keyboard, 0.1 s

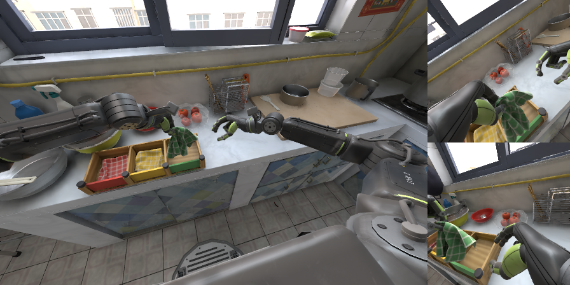R 19 425 434, -74 65 -20, -33 -8 94, 37, tips 14 21 124, 24 73 125, 7 73 125, -10 40 66, -21 39 59. L -153 369 381, 18 98 8, 3 8 -100, 0, tips 23 -48 121, 17 -60 126, 6 -46 120, -10 -43 56, -22 -42 51. Base. Head -15 48. Camera 604, 0 74 67, 100 0 0

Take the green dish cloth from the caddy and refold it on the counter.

R> d1 w1 L> d1 w1 B 11 -19 0.0
